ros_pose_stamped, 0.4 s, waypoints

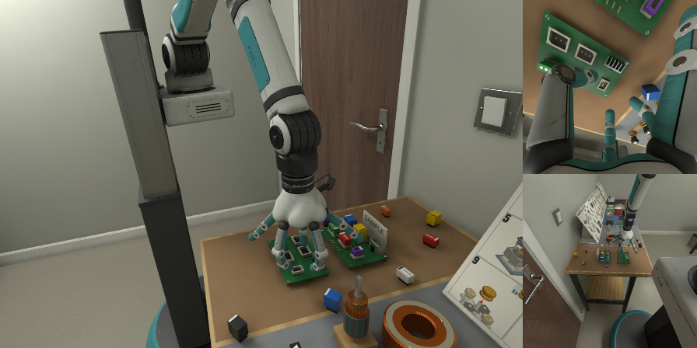R 165 -538 66, 2 -2 -100, -50 -87 1, 67, tips 0 -42 147, 113 -36 129, 25 34 146, -24 34 146, -110 -36 132. Base. Camera -44 -975 458, 27 87 -40, 94 -33 -8
pose: {position: {x: 0.1654, y: -0.5376, z: 0.0658}, orientation: {x: 0.966, y: -0.257, z: 0.011, w: 0.006}}
gripper: {position: 0.0673}
thumb: {thumb_x: 0.0000, thumb_y: -0.0415, thumb_z: 0.1465}
index: {index_x: 0.1127, index_y: -0.0363, index_z: 0.1293}
middle: {middle_x: 0.0246, middle_y: 0.0339, middle_z: 0.1464}
ring: {ring_x: -0.0241, ring_y: 0.0338, ring_z: 0.1464}
little: {little_x: -0.1099, little_y: -0.0355, little_z: 0.1319}
base: {forward: 0.0000, left: 0.0000, turn_left: 0.000}

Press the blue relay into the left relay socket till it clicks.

pose: {position: {x: 0.1701, y: -0.5930, z: 0.0655}, orientation: {x: 0.999, y: 0.043, z: 0.003, w: 0.000}}
gripper: {position: 0.0678}
thumb: {thumb_x: 0.0000, thumb_y: -0.0419, thumb_z: 0.1465}
index: {index_x: 0.1130, index_y: -0.0364, index_z: 0.1289}
middle: {middle_x: 0.0250, middle_y: 0.0342, middle_z: 0.1464}
ring: {ring_x: -0.0242, ring_y: 0.0342, ring_z: 0.1463}
little: {little_x: -0.1134, little_y: -0.0368, little_z: 0.1281}
base: {forward: -0.0002, left: -0.0001, turn_left: 0.000}
